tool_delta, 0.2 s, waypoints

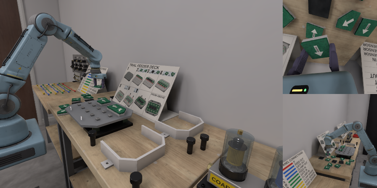R -314 210 1007, -1 100 0, -91 0 41, 54. Base. Camera 315, 1 26 97, 100 -2 0

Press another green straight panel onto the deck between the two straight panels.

R541456489500500478491
